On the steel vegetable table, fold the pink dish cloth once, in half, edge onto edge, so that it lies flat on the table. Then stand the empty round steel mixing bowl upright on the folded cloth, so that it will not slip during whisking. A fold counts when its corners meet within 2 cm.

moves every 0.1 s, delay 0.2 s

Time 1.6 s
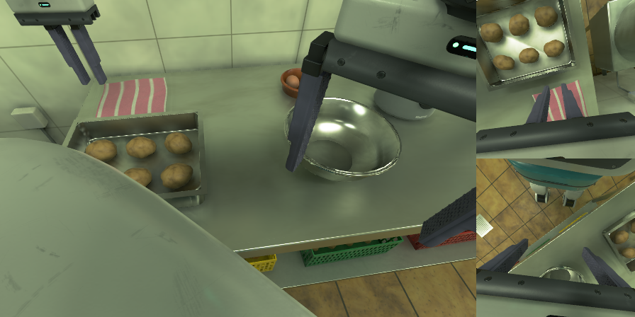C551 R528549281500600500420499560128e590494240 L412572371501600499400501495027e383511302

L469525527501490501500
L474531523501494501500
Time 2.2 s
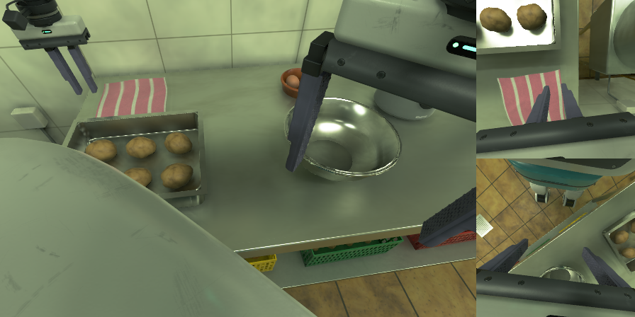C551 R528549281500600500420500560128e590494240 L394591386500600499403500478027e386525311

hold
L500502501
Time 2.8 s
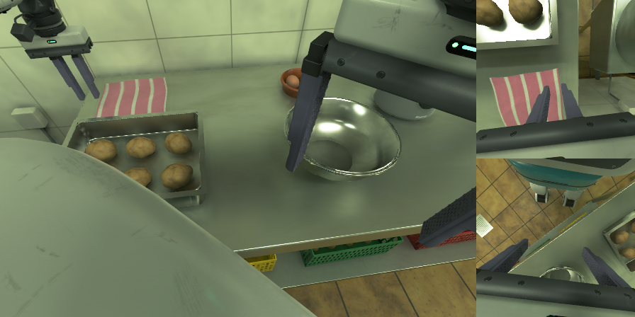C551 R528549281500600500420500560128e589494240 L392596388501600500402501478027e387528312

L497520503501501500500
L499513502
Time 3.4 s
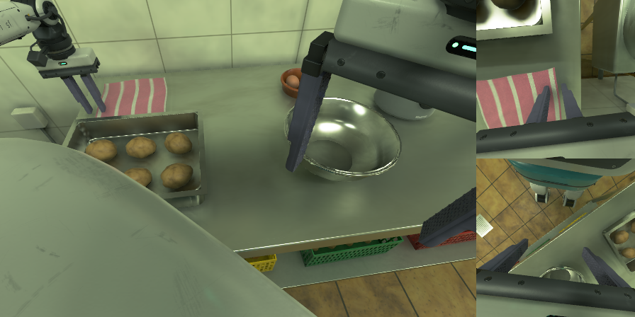C551 R528549281500600500420500560128e590494240 L390609389501600500402501479027e388534314

hold
hold
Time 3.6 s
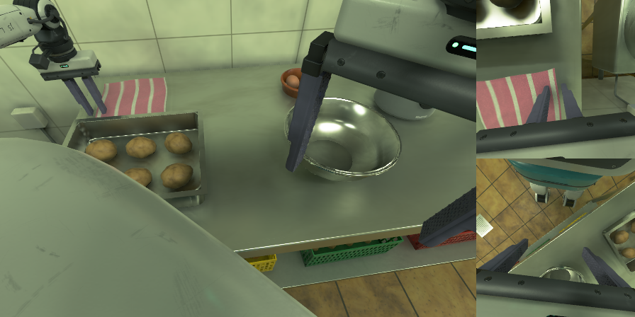C551 R528549281500600500420500560128e590494240 L390610389501600500402501479027e388534314

L500503500
L500506500
hold
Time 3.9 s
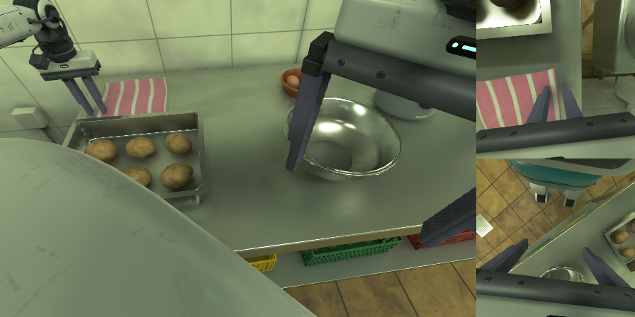C551 R528549281500600500420500560128e590494240 L390610389501600500402501479027e388534314

hold
hold
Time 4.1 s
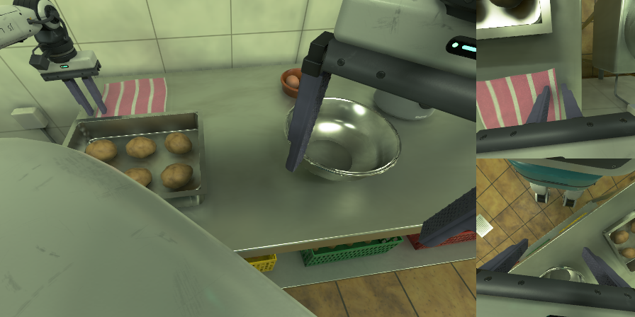C551 R528549281500600500420499560128e589494240 L390610389501600501402502479027e388534314

L500505500499500500497
L500503500
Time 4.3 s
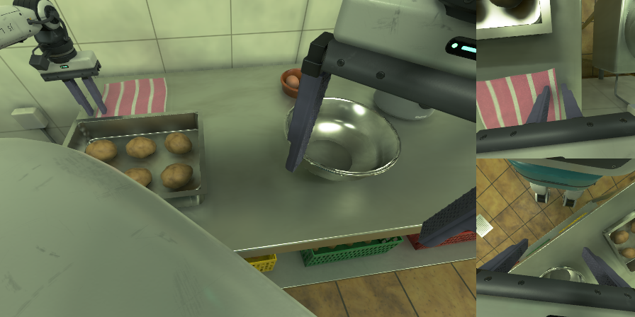C551 R528549281500600500420499560128e589494240 L390610389502600501402502479027e388534314

hold
hold
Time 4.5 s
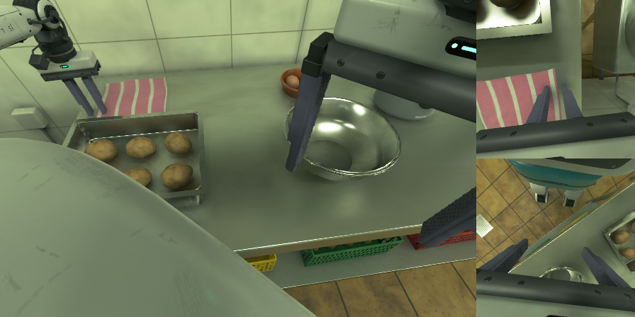C551 R528549281500600500420499560128e589494240 L390610389502600500402502479027e388535314

L500503500500500501497
hold
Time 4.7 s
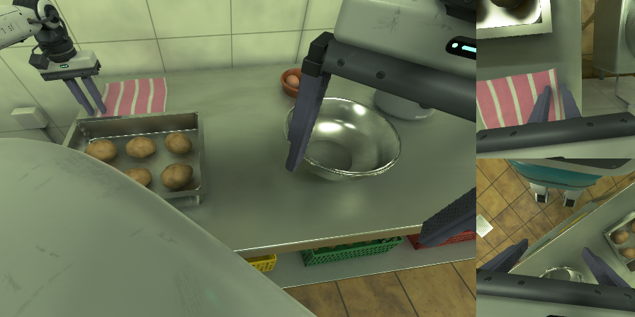C551 R528549281500600500420500560128e589494240 L391610389502600500402502479024e388535314

L499503500500500500497
hold
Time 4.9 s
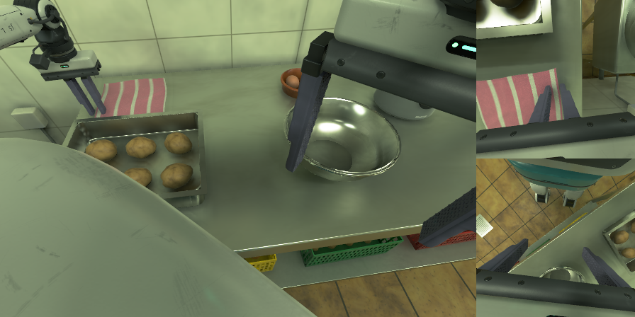C551 R528549281500600500420500560128e589494240 L391610389501600501402501479021e388535314

L499503500500500500497
hold
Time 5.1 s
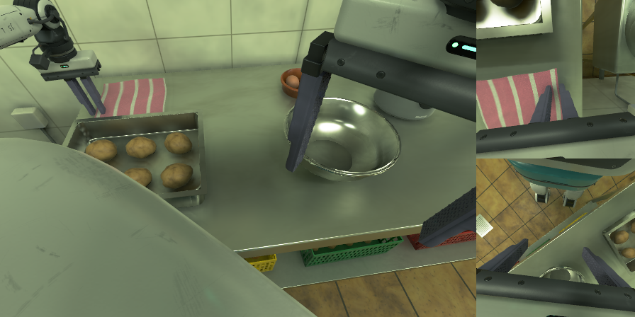C551 R528549281500600500420500560128e589494240 L391610389502600501402502479018e388535314

L499503499499500501497
hold
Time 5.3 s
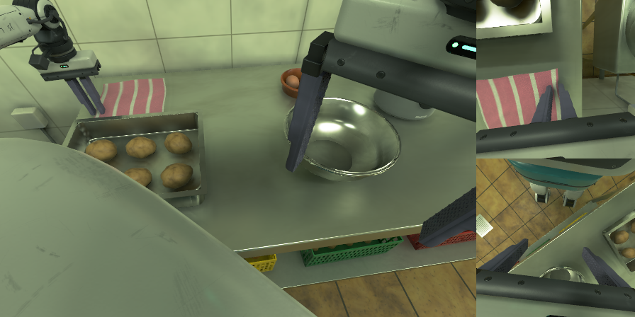C551 R528549281500600500420500560128e589494240 L391610389502600501402502479015e388534314

L500503500500500500497
hold
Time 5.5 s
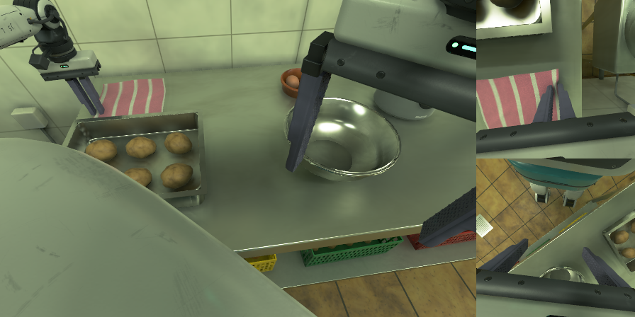C551 R528549281500600500420500560128e589494240 L390610389502600500402502479013e388535314

L499503500500500500497
hold
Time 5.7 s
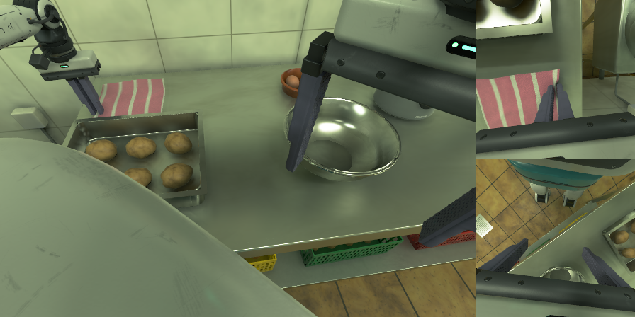C551 R528549281500600500420500560128e589494240 L391610389502600501402502479009e388534314

L499503500499500501497
L501501500
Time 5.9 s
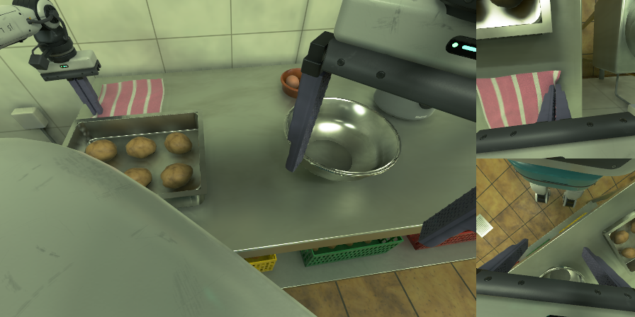C551 R528549281500600500420500560128e589494240 L390610389502600501402502479003e388534314

L507489503500501501500
L514474506500503501508
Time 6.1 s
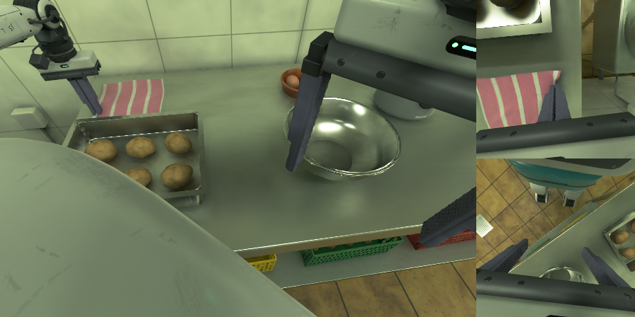C551 R528549281500600500420500560128e589494240 L390610389501600500402501479002e389535314

L519466508500503502500
L522467508499502503500
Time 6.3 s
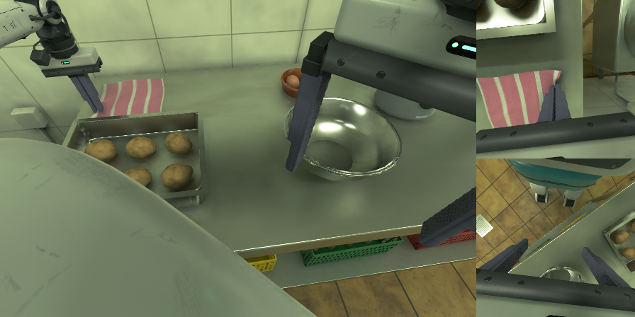C551 R528549281500600500420500560128e590494240 L393606390501600500402501481002e389535314

L524468508499501504500
L527470508499500505500
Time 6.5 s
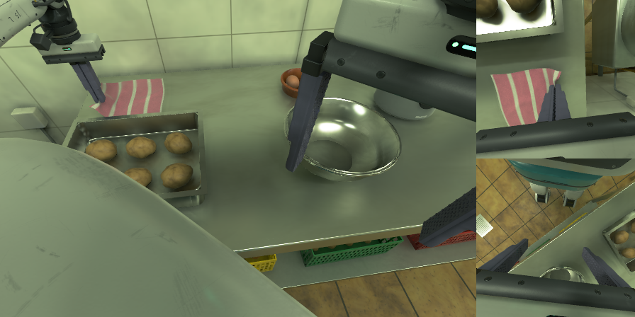C551 R528549281500600500420500560128e590494240 L397598392499600500401499483003e391538317

L531473508498500508500e527499520
L533479507498500509500e527494520
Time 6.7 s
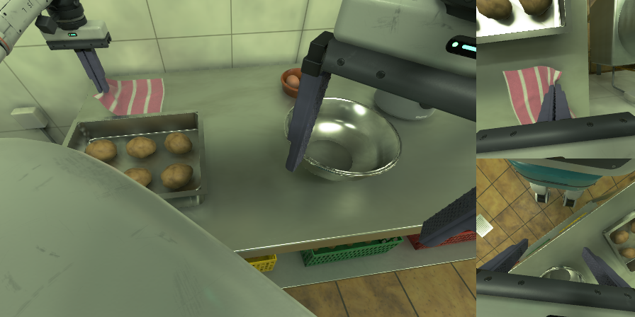C551 R528549281500600500420500560128e590494240 L403591394496600500401496484003e395541320

L533495506499500509500e522496515
L531512504499500508500e518500511
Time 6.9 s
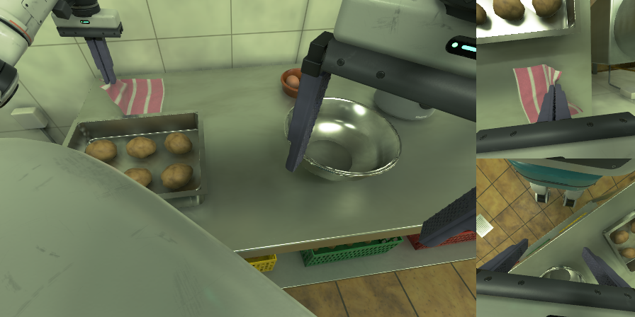C551 R528549281500600500420500560128e590494240 L410586395489599498402489484003e401542325

L528522502499500507500e514503507
L525525500499500505500
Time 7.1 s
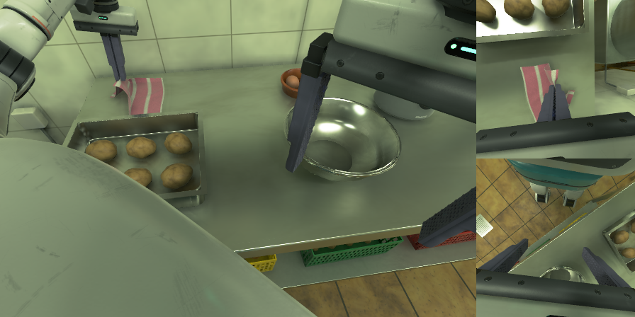C551 R528549281500600500420500560128e589494240 L417586397483598497403482484003e407541329

L515517500
hold
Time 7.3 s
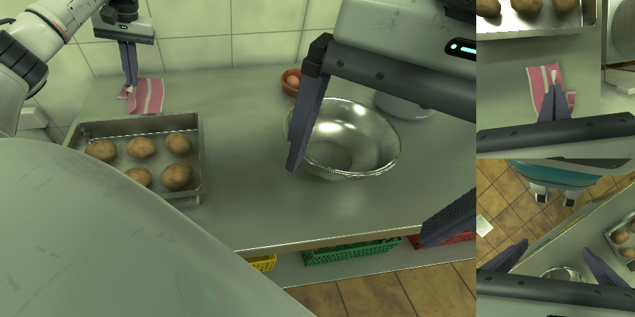C551 R528549281500600500420500560128e590494240 L423591397477597496404477484003e410541331

L500500500500500500500
hold
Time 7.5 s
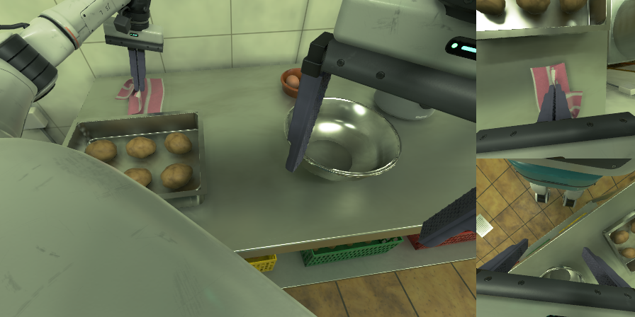C551 R528549281500600500420500560128e589494240 L425594397476597496404476484003e412543332

hold
hold
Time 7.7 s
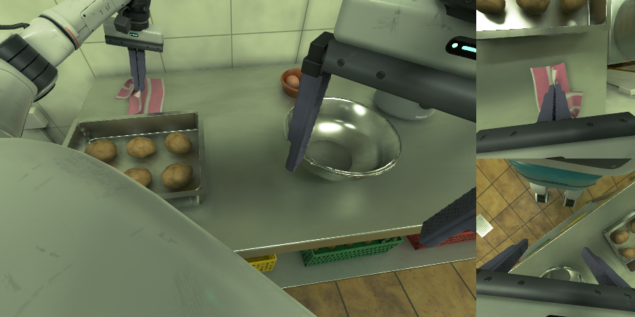C551 R528549281500600500420500560128e590494240 L425594397476597496404476484003e412543332

L507508500499501506500
L514517500498501512500
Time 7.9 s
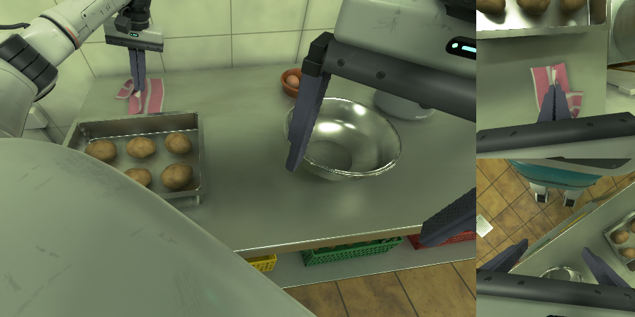C551 R528549281500600500420500560128e590494240 L425594397476597496404476484003e412543332

L517520501498501513500
L515519501499501510500
